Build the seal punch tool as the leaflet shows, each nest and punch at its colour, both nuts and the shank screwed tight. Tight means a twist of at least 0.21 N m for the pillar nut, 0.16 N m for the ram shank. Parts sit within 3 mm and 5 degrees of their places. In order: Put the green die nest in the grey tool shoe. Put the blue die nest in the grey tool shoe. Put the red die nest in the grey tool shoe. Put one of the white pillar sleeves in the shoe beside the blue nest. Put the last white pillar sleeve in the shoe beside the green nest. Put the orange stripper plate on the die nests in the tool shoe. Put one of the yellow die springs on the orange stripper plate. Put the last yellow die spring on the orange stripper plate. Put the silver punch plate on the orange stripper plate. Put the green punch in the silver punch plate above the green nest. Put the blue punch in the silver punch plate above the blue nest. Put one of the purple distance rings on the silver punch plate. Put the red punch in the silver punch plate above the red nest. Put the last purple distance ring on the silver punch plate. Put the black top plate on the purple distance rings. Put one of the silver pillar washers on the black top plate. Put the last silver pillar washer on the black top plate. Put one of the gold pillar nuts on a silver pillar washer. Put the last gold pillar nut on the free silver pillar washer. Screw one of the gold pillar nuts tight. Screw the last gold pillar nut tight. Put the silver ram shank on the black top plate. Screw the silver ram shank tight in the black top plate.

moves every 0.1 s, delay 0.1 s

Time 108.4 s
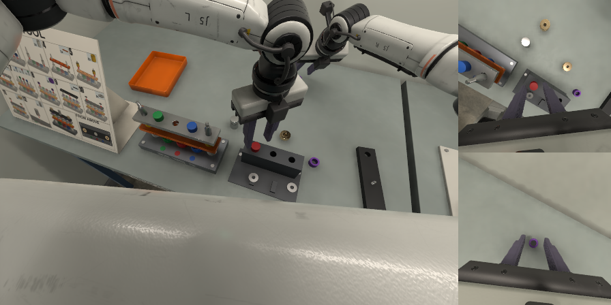C562 R562618395498587550600500505050e588544292 L514603311500600500593500537044e441519308 E505562

R500514500 L500514500
R499512500 L500513500500500501500
R500508500 L500508500
R500504500 L500504500
hold
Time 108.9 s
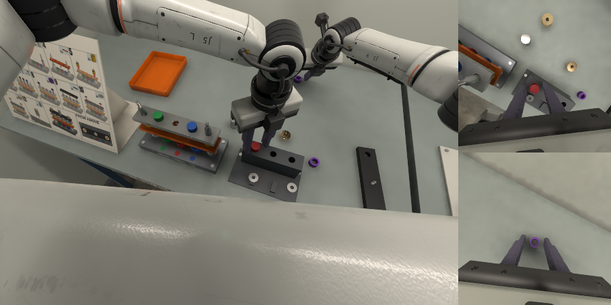C562 R562625395498587550600500505050e586547292 L514609310499600500593501537044e442522309 E505562

hold
R500500500500500500467 L500499500500500500470
hold
L500500500
hold
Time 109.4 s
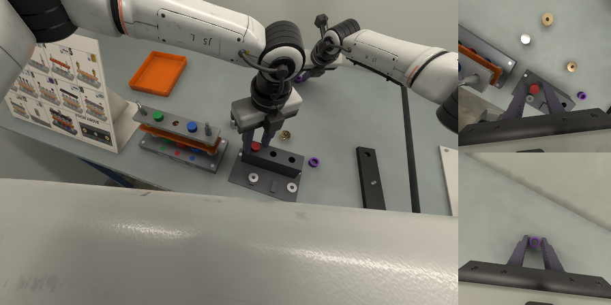C562 R562625395498587550600500505027e585548293 L514610310499600500593501537032e442523309 E505562

hold
hold
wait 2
L500491500
L500481500
L500472500
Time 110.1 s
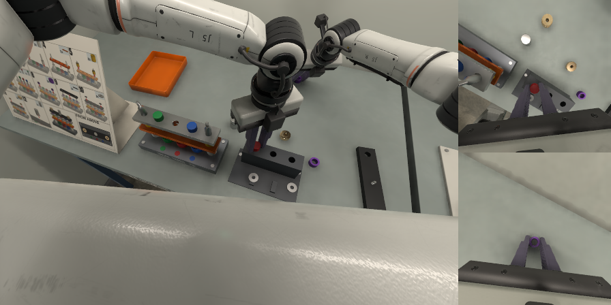C562 R562625395498587550600500505027e585548292 L514607310500600500593500537024e442522309 E505562

L500466500
L500461500
L497459501
L483460504
L469462506e467479494
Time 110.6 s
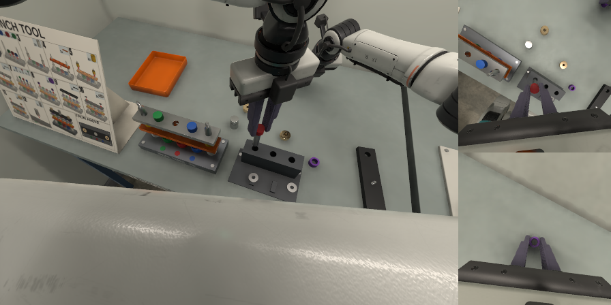C562 R562625395497587550600500505027e585548292 L513587310500600500593500537024e439513307 E505562

L460465508e460481492
L457467509
L455470509
L453475510
L451488510500500500500
